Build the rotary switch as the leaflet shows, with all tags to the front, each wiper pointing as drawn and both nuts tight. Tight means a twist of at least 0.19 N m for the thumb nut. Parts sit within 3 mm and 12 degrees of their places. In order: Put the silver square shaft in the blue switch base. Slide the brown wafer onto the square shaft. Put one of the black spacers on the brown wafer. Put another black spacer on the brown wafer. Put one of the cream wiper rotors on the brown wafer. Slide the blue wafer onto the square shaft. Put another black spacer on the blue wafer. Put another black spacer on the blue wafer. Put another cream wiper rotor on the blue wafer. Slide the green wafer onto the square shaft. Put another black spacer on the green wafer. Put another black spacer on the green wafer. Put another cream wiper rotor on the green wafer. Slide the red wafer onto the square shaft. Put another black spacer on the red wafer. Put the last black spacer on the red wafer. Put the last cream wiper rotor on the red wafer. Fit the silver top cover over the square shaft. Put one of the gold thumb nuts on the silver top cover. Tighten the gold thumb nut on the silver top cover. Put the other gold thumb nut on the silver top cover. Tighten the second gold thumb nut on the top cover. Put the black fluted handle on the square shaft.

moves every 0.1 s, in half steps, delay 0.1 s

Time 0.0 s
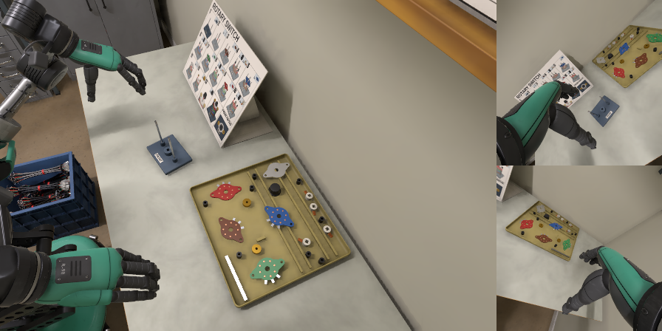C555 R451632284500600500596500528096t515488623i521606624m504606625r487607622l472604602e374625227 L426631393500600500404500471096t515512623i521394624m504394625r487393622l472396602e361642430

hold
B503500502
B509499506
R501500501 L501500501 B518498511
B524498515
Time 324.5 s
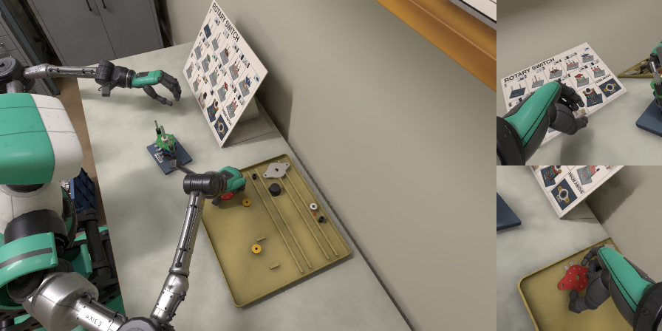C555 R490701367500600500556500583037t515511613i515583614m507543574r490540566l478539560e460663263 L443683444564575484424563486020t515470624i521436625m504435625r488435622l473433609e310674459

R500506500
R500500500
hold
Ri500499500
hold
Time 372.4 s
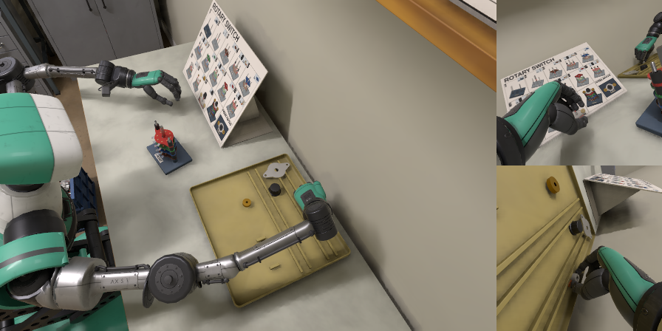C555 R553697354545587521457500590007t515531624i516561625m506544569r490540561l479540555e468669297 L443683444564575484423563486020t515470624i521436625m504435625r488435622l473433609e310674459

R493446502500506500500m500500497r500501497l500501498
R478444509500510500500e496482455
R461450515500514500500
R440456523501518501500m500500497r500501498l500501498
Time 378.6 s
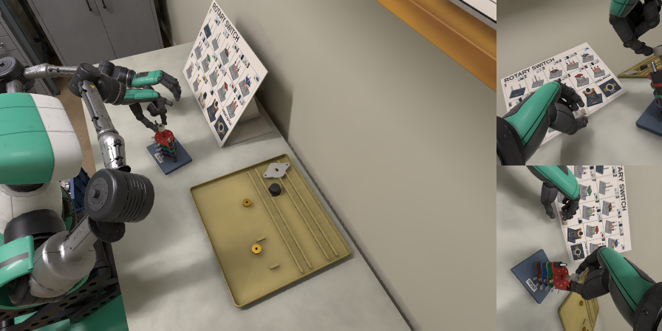C555 R442667402539587469563500578008t515531624i515562626m507544566r490542559l479541553e445629321 L443683444564575484423563486020t515470624i521436625m504435625r488435622l473433609e310674459

hold
R500500500500498500500
R500502500500494500500
R500504500500492500500
R499504499500492500500
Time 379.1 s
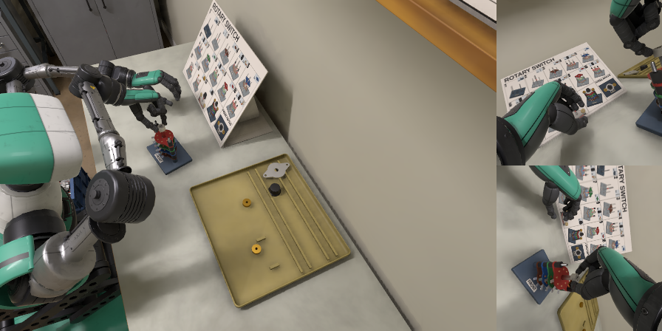C555 R442667402540587470561500580008t515531624i515562626m507544566r490542559l479541553e446629321 L443683444564575484424563486020t515470624i521436625m504435625r488435622l473433609e310674459

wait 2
Rm500500501l500500501
Rt500502499i500498499
Rt500499500i500501500m500500499l500500499
Rm500500499l500500499
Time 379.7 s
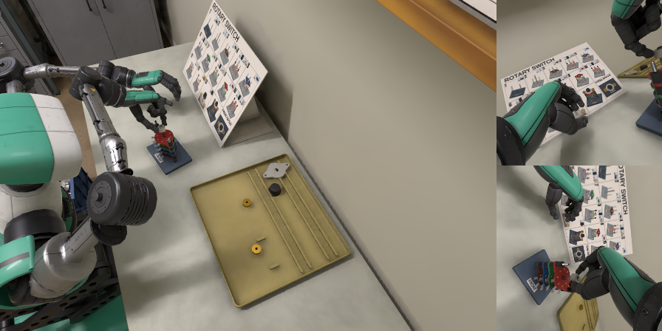C555 R442668402541587471558500581008t515530624i515562626m507544566r490542559l479541554e447630320 L443683444564575484423563486020t515470624i521436625m504435625r488435622l473433609e310674459

Rt500498500i500502500
Rt500498500i500502500
Rt500496500i499504500
Rt500492500i499509500m500500502r500500502l500500502
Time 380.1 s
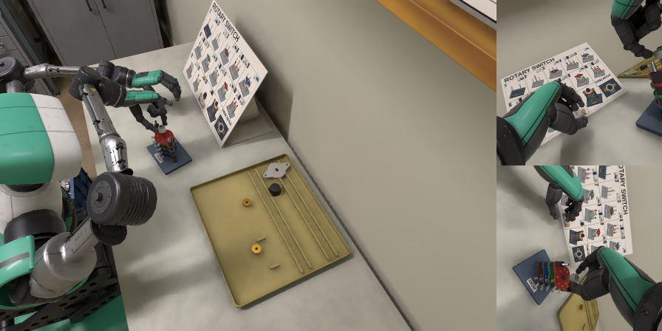C555 R442668402541587471558500581011t515528624i515564626m507544565r490542559l478541553e447630320 L443683444564575484423563486020t515470624i521436625m504435625r488435622l473433609e310674459

Rt500487500i500513500r500500503l500500503
Rt500483500i500516500m500497505r500501504l500500503
Rt500486500i500514500m500500506r500500502l500500503
Rm500500506r500500502
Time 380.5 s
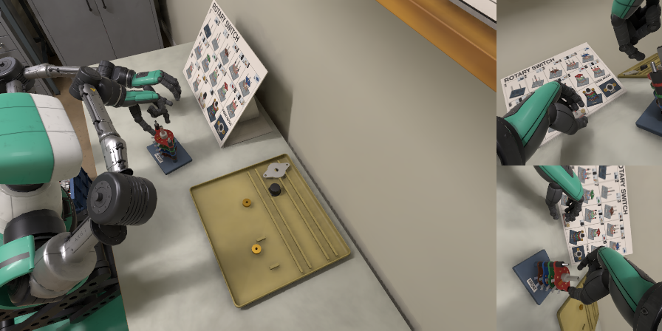C555 R442668402541587471558500581029t515516624i515577626m507544568r490542562l478541555e447630320 L443683444564575484423563486020t515470624i521436625m504435625r488435622l473433609e310674459

hold
Rr500498503l501498503
hold
R500490500
R501476499
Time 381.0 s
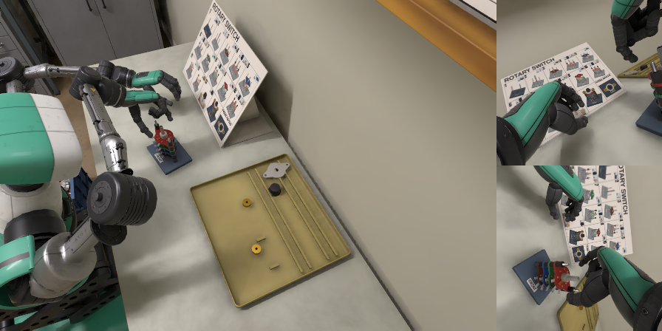C555 R442668402541587471558500581043t515507624i515586626m507544574r490540565l479539559e447630320 L443683444564575484423563486020t515470624i521436625m504435625r488435622l473433609e310674459

R513464495501502501500
R528462491504504501500
R544472489509512503500e505496477
R552486489513522504500
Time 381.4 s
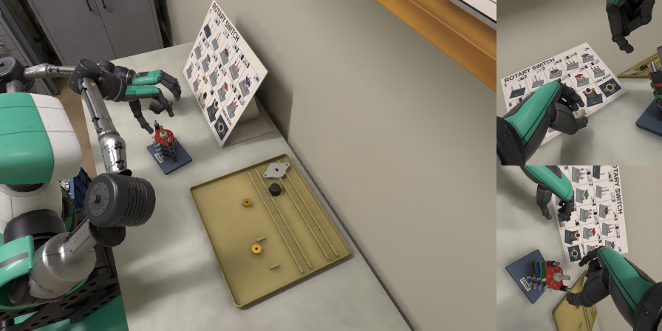C555 R445662401540587471560500580043t515507624i515586626m507544574r490540566l479539560e447629318 L443683444564575484424563486020t515470624i521436625m504435625r488435622l473433609e310674459

R552494492516526507500
R549498492517528508500
R544500489517528508500
R542498488519528507500
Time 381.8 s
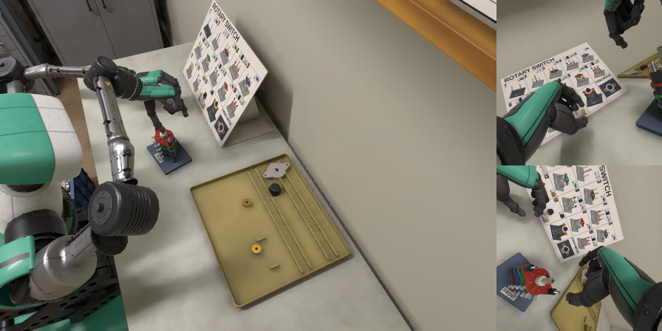C555 R455660400531592474572495569043t515507624i515586626m507544574r490540566l479539560e449630315 L443683444564575484424563486020t515470624i521436625m504435625r488435622l473433609e310674459

R548500488519528507500
R559502487517528508500
R570508487517528508500e514512480
R579514484516528507500
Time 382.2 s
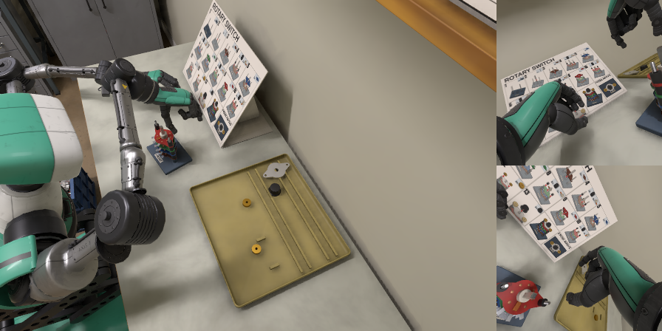C555 R465661397521596481585492552043t515507624i515586626m507544574r490540566l479539560e452632311 L443683444564575484424563486020t515470624i521436625m504435625r488435622l473433609e310674459

R586520480517528505500
R589528477519528507500
R591532477519528507500
R591538479517528508500
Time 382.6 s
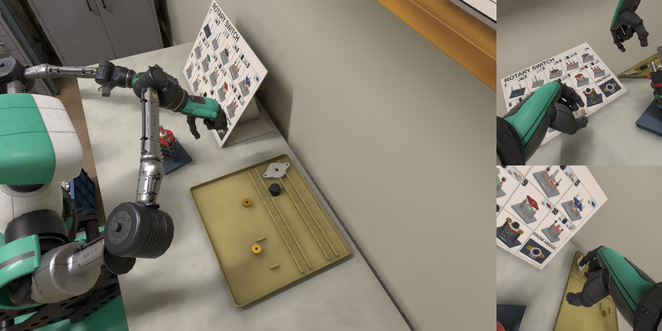C555 R484666393512599491595491529043t515507624i515586626m507544574r490540566l479539560e457639305 L443683444564575484424563486020t515470624i521436625m504435625r488435622l473433609e310674459

R590540481516528507500e517526485
R589540480517526505500e515524487
R586538480517526505500
R584540481514522505500
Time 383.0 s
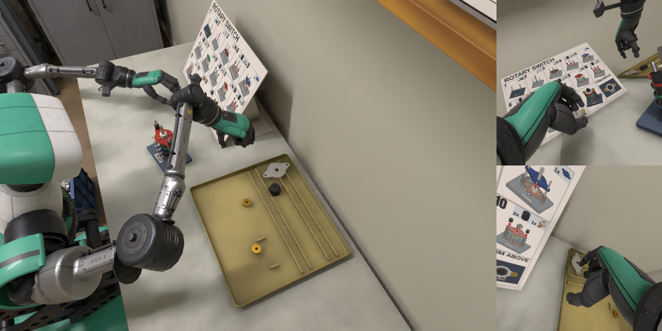C555 R503674390506600502599494509043t515507624i515586626m507544574r490540566l479539560e461645303 L443683444564575484424563486020t515470624i521436625m504435625r488435622l473433609e310674459

R583538483513518504500
R579540484509514503500
R569538486507512501500
R558536489507510501500
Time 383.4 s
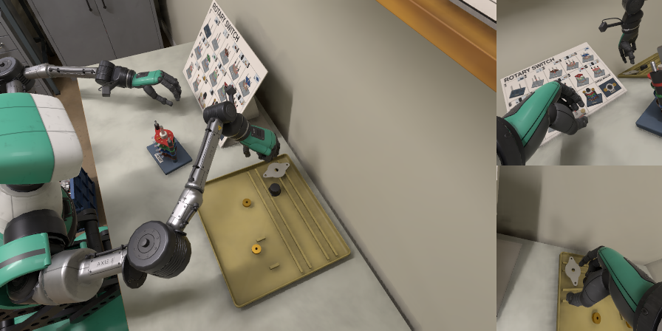C555 R518682387503600508600497498043t515507624i515586626m507544574r490540566l479539560e463650303 L443683444564575484423563486020t515470624i521436625m504435625r488435622l473433609e310674459

R545528493
R532520495503504500500e502506507
R520516497
R508516497
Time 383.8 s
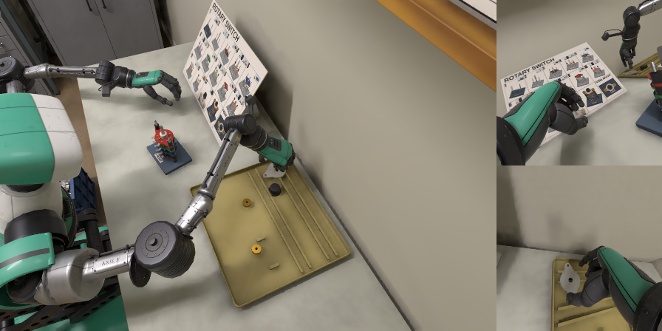C555 R528688385502599511600499493043t515507624i515586626m507544574r490540566l479539560e464653305 L443683444564575484424563486020t515470624i521436625m504435625r488435622l473433609e310674459

R501516499
R497516500
R500512500
R501510501
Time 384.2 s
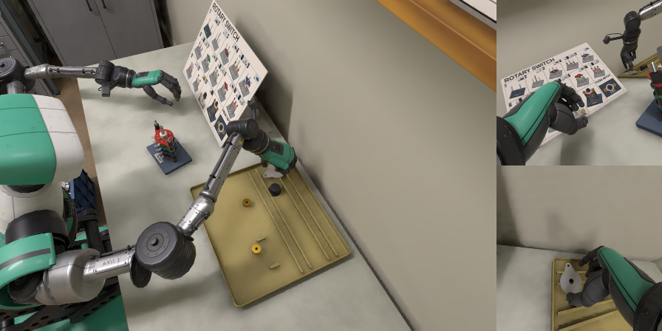C555 R529692385502599512600499492043t515507624i515586626m507544574r490540566l479539560e465655305 L443683444564575484424563486020t515470624i521436625m504435625r488435622l473433609e310674459

R501508501
R500506500
hold
hold
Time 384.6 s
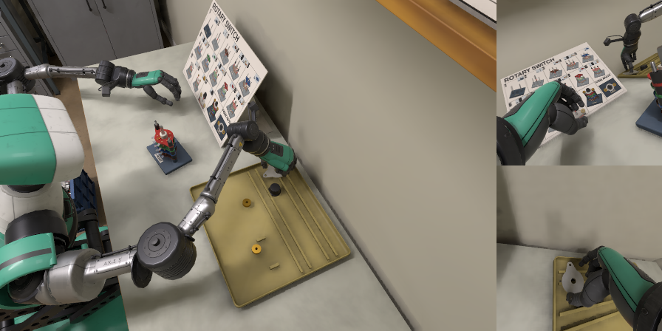C555 R529694385502599512600499492043t515507624i515586626m507544574r490540566l479539560e465655305 L443683444564575484423563486020t515470624i521436625m504435625r488435622l473433609e310674459

hold
R500500500
R501502499
R501506499
R501508499
R500508500
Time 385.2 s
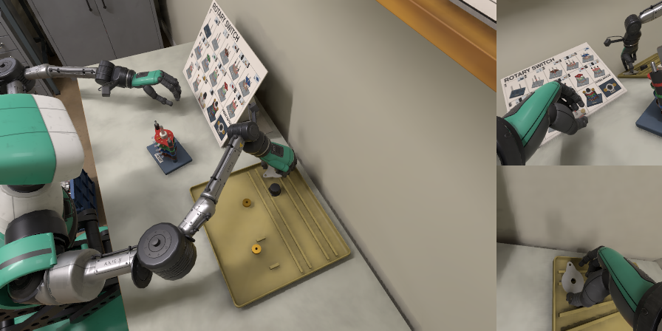C555 R530694385502599512600499492043t515507624i515586626m507544574r490540566l479539560e465656305 L443683444564575484423563486020t515470624i521436625m504435625r488435622l473433609e310674459

R500508500
R500508500
R499508501
R499506501
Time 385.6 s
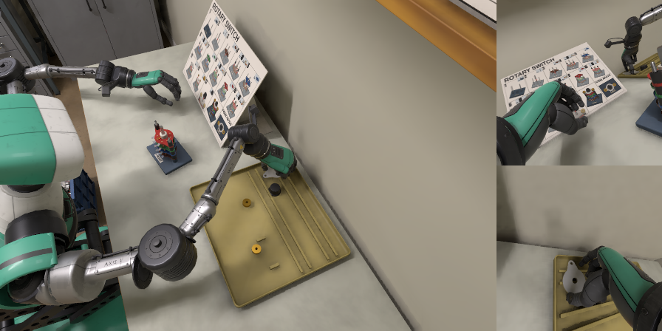C555 R530696385502599512600499492043t515507624i515586626m507544574r490540566l479539560e465657305 L443683444564575484423563486020t515470624i521436625m504435625r488435622l473433609e310674459

R499504501
R500502500
hold
hold
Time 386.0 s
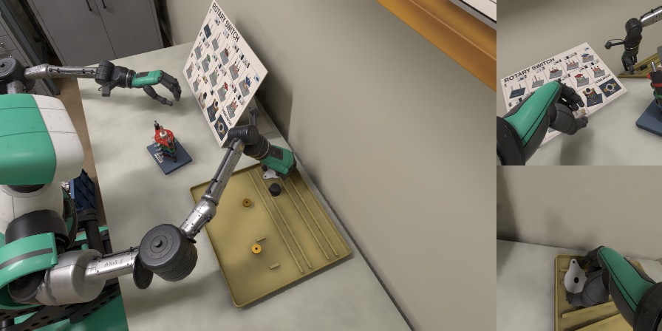C555 R530697385502599512600499492043t515507624i515586626m507544574r490540566l479539560e465657305 L443683444564575484424563486020t515470624i521436625m504435625r488435622l473433609e310674459

R499500499t500501500
hold
hold
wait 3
R497500500
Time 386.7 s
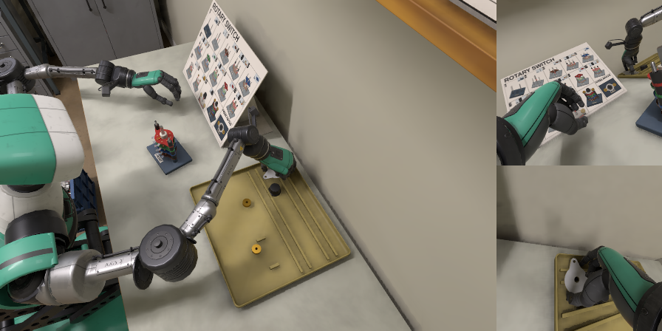C555 R530698385502599512600499492042t515508624i515586626m507544574r490540566l479539560e465657304 L443683444564575484423563486020t515470624i521436625m504435625r488435622l473433609e310674459

R496500499
R496500499
hold
hold
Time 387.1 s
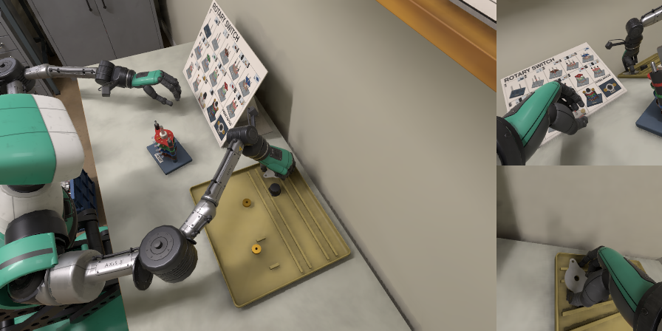C555 R529698385502599512600499492042t515508624i515586626m507544574r490540566l479539560e465657304 L443683444564575484423563486020t515470624i521436625m504435625r488435622l473433609e310674459

R499500501
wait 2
Ri500501500
Rt500506500i500495500
R499498499t500510500i500490500
Rt501504500i501498500l500500499
Rt501507500i501494500m500500498r500501498l500500498
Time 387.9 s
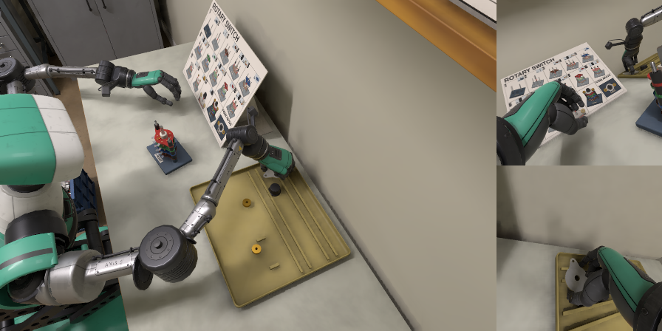C555 R529698385502599512600499492036t515512624i515582626m507544574r490540566l479539560e465657304 L443683444564575484424563486020t515470624i521436625m504435625r488435622l473433609e310674459

Rt501509499i501491499m500500497r500500497l500500497
Rl501500497
Rt500511498i501488498m500500497r500500497
Rt500512499m500500497r500500497l501501497
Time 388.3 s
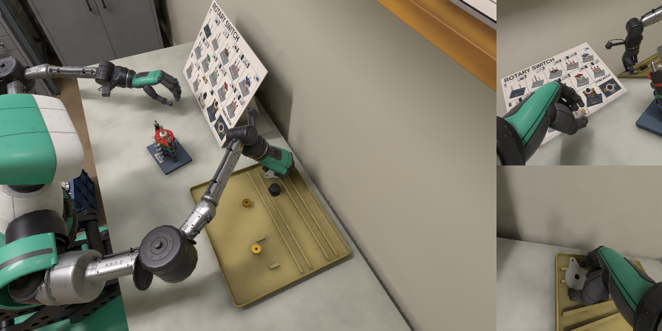C555 R529698385502599512600499492032t515516624i515581626m507544571r490540563l479539557e465657304 L443683444564575484423563486020t515470624i521436625m504435625r488435622l473433609e310674459

Ri501488499m500500497
Rm500500497r500500497l500500498
Rm500500497l500500498
Rm500500497r500501497l500500498
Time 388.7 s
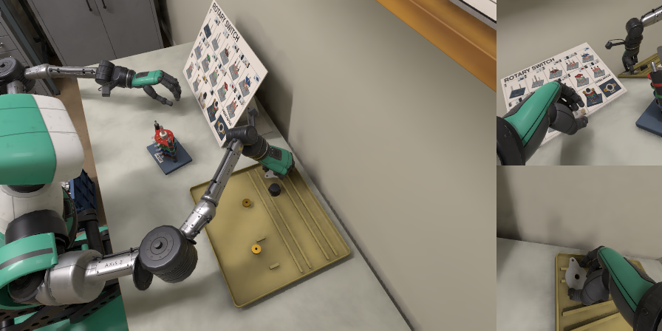C555 R529698385502599512600499492031t515516625i515580626m507544567r491540559l479539554e465657304 L443683444564575484423563486020t515470624i521436625m504435625r488435622l473433609e310674459

hold
Rt501511498m500500497l500501499
Rm500501498r499501498l500501499
hold
R499496499
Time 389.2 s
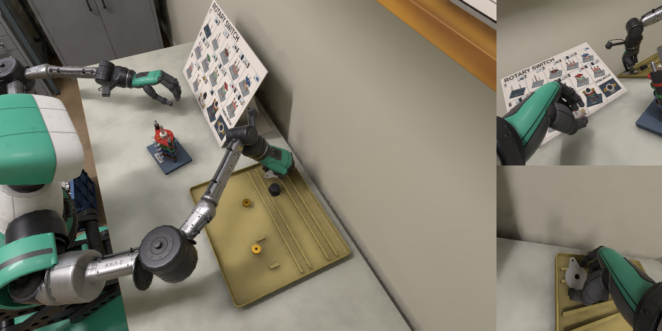C555 R529698385502599512600499492032t515516624i515580626m507545563r490542557l479541552e465657304 L443683444564575484423563486020t515470624i521436625m504435625r488435622l473433609e310674459

R497488500r500502499l500501499
R497478500
R496464499500498500500
R493450499500492500500
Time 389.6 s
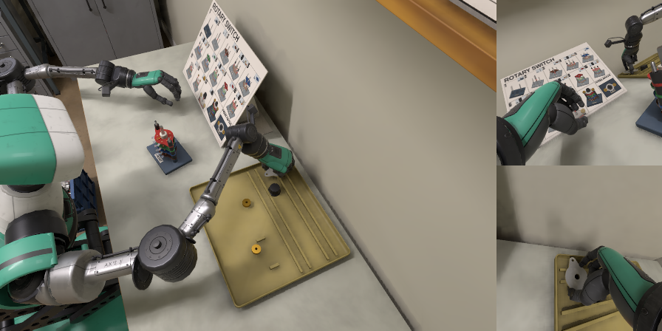C555 R529695385502599512600499492032t515516624i515580626m507545563r490543556l478541551e465657304 L443683444564575484423563486020t515470624i521436625m504435625r488435622l473433609e310674459

R482440502500482500500e493474487
R468436505500474500500e492472479
R451438508500468500500e494476472
R439450511500466500500e497486472
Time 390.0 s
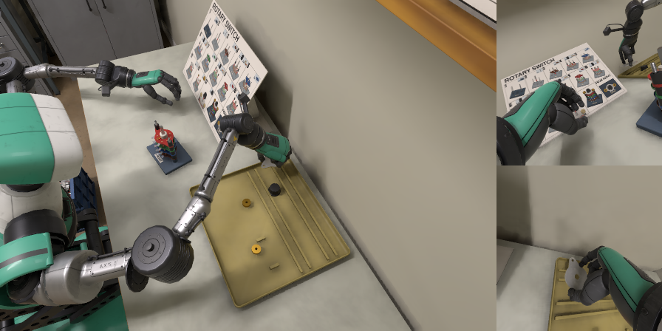C555 R524683386501599512600498506032t515516624i515580626m507545563r490543556l478542551e464652302 L443683444564575484424563486020t515470624i521436625m504435625r488435622l473433609e310674459

R438458513500464500500e497488472
R441466510501464501500e498492473
R446468510501464501500
R451470508500466500500
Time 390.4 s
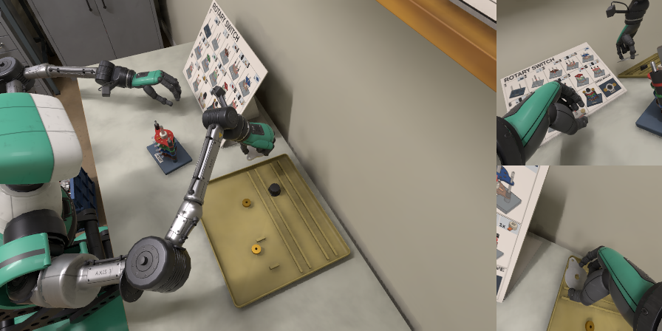C555 R511675388498599512595498531032t515516624i515580626m507545563r490543556l478542551e463649296 L443683444564575484423563486020t515470624i521436625m504435625r488435622l473433609e310674459

R452472510499466501500
R455472510499466501500
R455472510500464500500
R455474510501464501500
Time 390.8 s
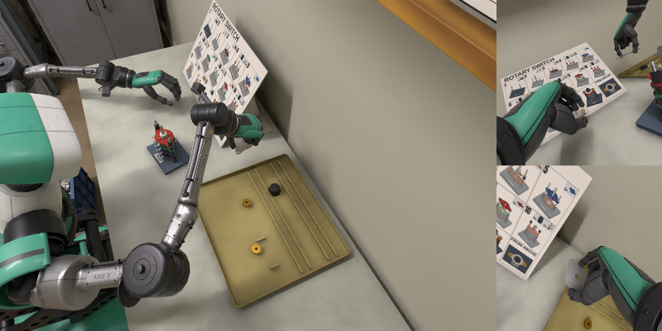C555 R501669390495599510584499554032t515516624i515580626m507545563r490543556l478542551e463649293 L443683444564575484423563486020t515470624i521436625m504435625r488435622l473433609e310673459

R452478510501466501500
R449480510500466500500
R449482510500466500500e497496494
R451484508499464501500
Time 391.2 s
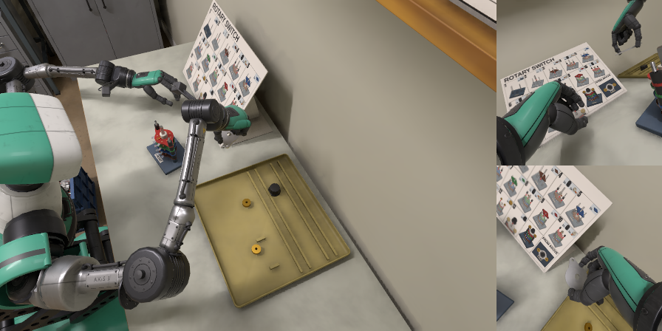C555 R490664393492599509566498575032t515516624i515580626m507545563r490543556l478542551e463649292 L443683444564575484424563486020t515470624i521436625m504435625r488435622l473433609e310674459

R449488507499464501500
R445488508501466501500
R439494508501466501500
R435496510500466500500
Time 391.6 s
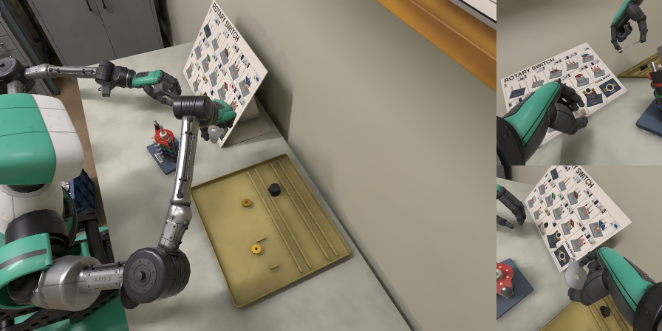C555 R480662394490599507548498588032t515516624i515580626m507545563r490543556l478542551e463649292 L443683444564575484424563486020t515470624i521436625m504435625r488435622l473433609e310674459

R431498512500466500500
R424500513499466501500e500502508
R415500513499466501500e500498514
R407500516500466500500e500498520
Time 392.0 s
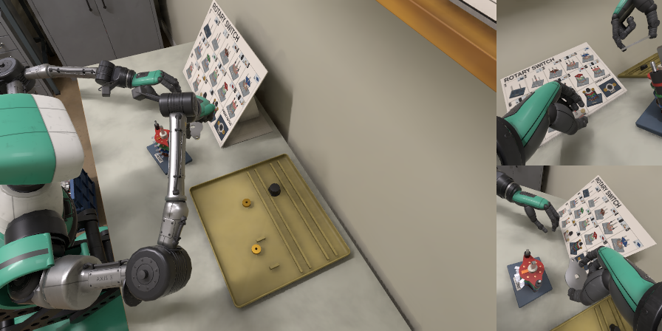C555 R465662396489599504525499597032t515516624i515580626m507545563r490543556l478542551e464651294 L443683444564575484423563486020t515470624i521436625m504435625r488435622l473433609e310674459

R411498518501468501500e501500523
R423502515500472503500e501502525
R442500511501482501500e499500518
R458502507500492500500e499496510
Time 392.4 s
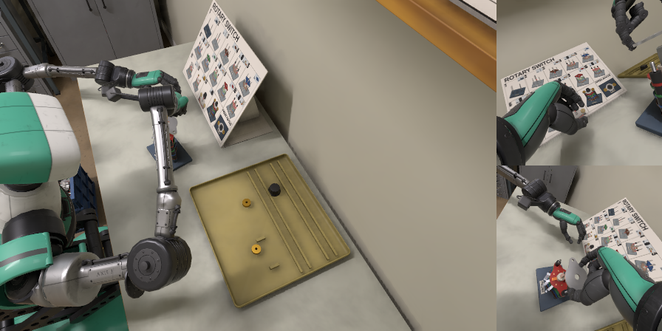C555 R448662400488599501503499600032t515516624i515580626m507545563r490543556l478542551e464650298 L443683444564575484423563486020t515470624i521436625m504435625r488435622l473433609e310673459

R475504503
R490508502
R500512500
R503510500
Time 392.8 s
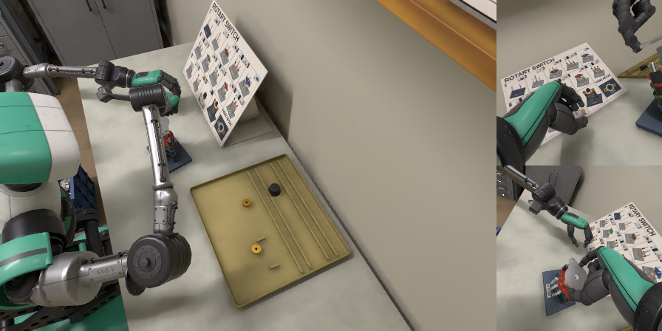C555 R443664400488599501502499600032t515516624i515580626m507545563r490543556l478542551e463650300 L443683444564575484424563486020t515470624i521436625m504435625r488435622l473433609e310673459

R500506500
R500504500
R500502500
R500502500
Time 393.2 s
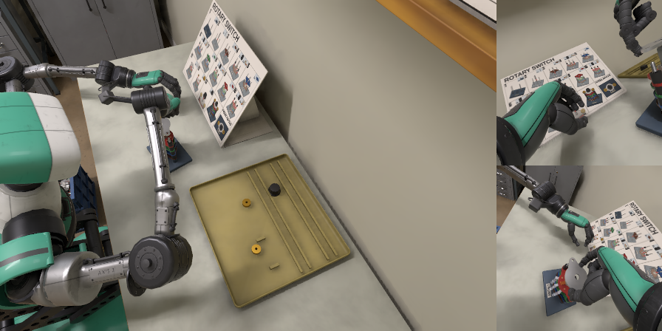C555 R444665400488599501502499600032t515516624i515580626m507545563r490543556l478542551e464651299 L443683444564575484424563486020t515470624i521436625m504435625r488435622l473433609e310673459

hold
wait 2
R500500500501500501500
R500502500500498503500t502511499
R500504500500498503500
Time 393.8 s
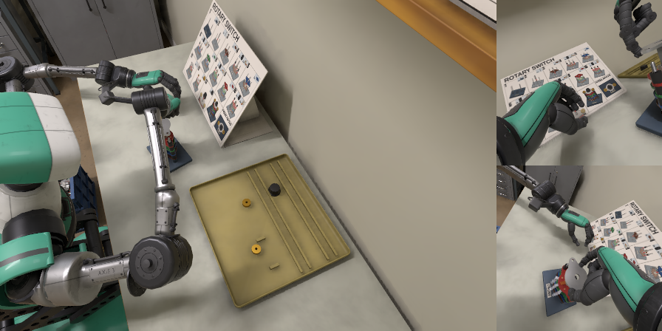C555 R444666401487599502502498600032t515516624i515580626m507545563r490543556l478542551e464652299 L443683444564575484424563486020t515470624i521436625m504435625r488435622l473433609e310673459

R499504501
R497504500
R499506499
R500506500
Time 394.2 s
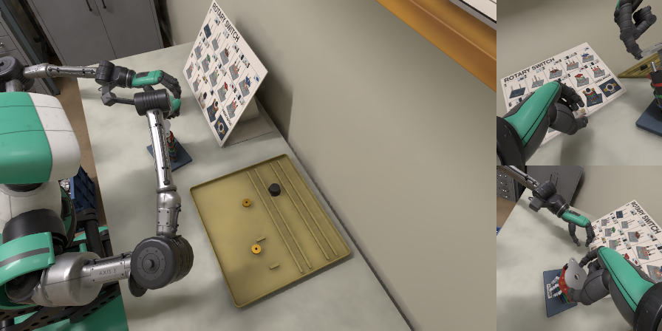C555 R443666401487599502501499600032t516516624i515580626m507545563r490543556l478542551e464652299 L443683444564575484423563486020t515470624i521436625m504435625r488435622l473433609e310673459

R500508500
R500508500
R500506500
R500504500
